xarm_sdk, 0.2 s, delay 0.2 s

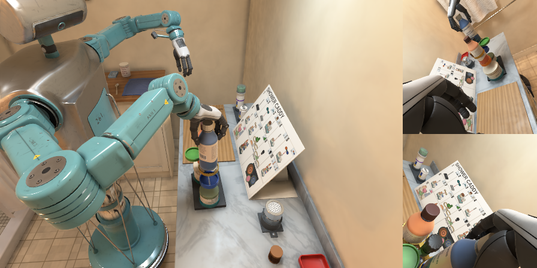R 481 -170 329, 1 -1 -100, 90 43 1, 49, tips 15 14 124, 21 78 126, 4 78 125. L 402 299 321, 0 0 -100, -50 87 1, 37, tips 15 -21 125, 21 -73 126, 4 -73 126. Base. Camera 448 -692 787, 2 76 -65, 100 -5 -3
right.set_servo_cartesian([480.9, -170.3, 329.1, 179.6, 1.0, 115.5])
right.set_gripper_position(437)
right.move_thumb(15.3, 13.7, 124.4)
right.move_index(21.3, 77.8, 125.5)
right.move_middle(3.7, 78.4, 125.2)
left.set_servo_cartesian([402.3, 299.0, 321.2, 179.7, -0.1, -150.1])
left.set_gripper_position(329)
left.move_thumb(15.1, -20.6, 124.6)
left.move_index(21.0, -72.8, 126.1)
left.move_middle(3.7, -72.8, 125.7)
base.move(0.0, 0.0, 0.0)

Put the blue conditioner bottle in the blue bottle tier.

right.set_servo_cartesian([481.0, -170.3, 320.4, 179.6, 1.0, 115.5])
right.set_gripper_position(307)
right.move_thumb(16.4, 29.8, 122.2)
right.move_index(20.4, 66.9, 123.4)
right.move_middle(3.9, 72.5, 123.9)
left.set_servo_cartesian([402.1, 299.1, 321.2, 179.7, -0.1, -150.1])
left.set_gripper_position(330)
left.move_thumb(15.3, -20.2, 124.6)
left.move_index(21.0, -72.9, 126.1)
left.move_middle(3.7, -72.9, 125.7)
base.move(0.0, 0.1, 0.0)
